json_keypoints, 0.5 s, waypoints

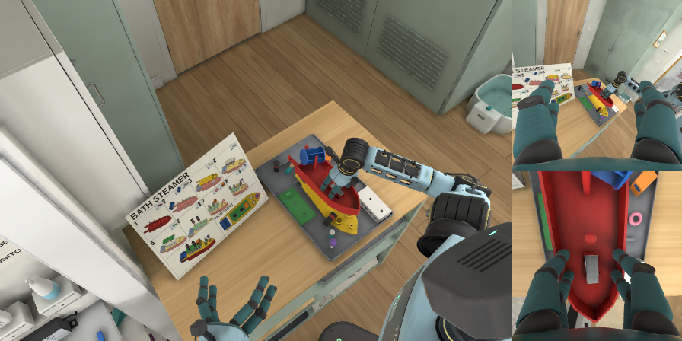R 350 -430 141, 12 -7 -99, -47 -88 1, 61, tips 19 -46 137, 19 31 138, -19 31 138, -19 -45 138. L 416 72 493, 25 -95 -18, -87 -30 38, 112, tips 19 66 131, 19 -66 131, -19 -66 131, -19 66 131. Base. Camera 254 215 1241, 28 -45 -85, -89 -45 -6
{"right": {"points": [335.5, -421.5, 260.2, 369.1, -394.6, 141.1, 331.2, -466.1, 141.7], "thumb": [18.7, -46.4, 137.4], "index": [18.6, 30.7, 137.7], "middle": [-18.6, 30.7, 138.3], "ring": [-18.6, -45.0, 137.8]}, "left": {"points": [385.7, 186.4, 515.2, 358.1, 52.4, 518.5, 473.3, 92.2, 468.5], "thumb": [18.6, 66.1, 131.0], "index": [18.6, -66.2, 131.0], "middle": [-18.6, -66.2, 131.0], "ring": [-18.6, 66.2, 131.0]}, "base": [0.0, 0.0, 0.000]}

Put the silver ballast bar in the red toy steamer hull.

{"right": {"points": [334.7, -421.3, 264.4, 381.2, -372.1, 145.4, 319.3, -488.3, 146.0], "thumb": [19.7, -95.4, 112.3], "index": [18.6, 103.3, 102.2], "middle": [-18.6, 103.5, 102.4], "ring": [-18.6, -103.7, 102.3]}, "left": {"points": [385.4, 186.7, 514.8, 357.8, 52.7, 518.1, 473.1, 92.5, 468.2]}, "base": [-0.1, 0.2, 0.000]}
